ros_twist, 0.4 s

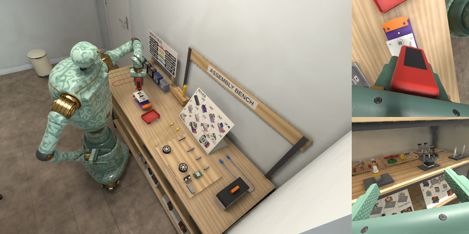R 208 -217 733, 96 26 -7, 27 -94 19, 110. L 306 256 1093, 1 -2 -100, -97 -25 0, 42. Base. Camera 745 -859 2033, -7 67 -74, 97 20 9

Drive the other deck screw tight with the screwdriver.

right_twist: {linear: {x: 0.000, y: 0.000, z: 0.000}, angular: {x: 0.00, y: 0.00, z: 0.00}}
right_gripper: {position: 0.110}
left_twist: {linear: {x: 0.009, y: -0.024, z: -0.021}, angular: {x: 0.03, y: 0.02, z: 0.00}}
left_gripper: {position: 0.032}
cmd_vel: {linear: {x: 0.000, y: 0.000}, angular: {z: 0.000}}
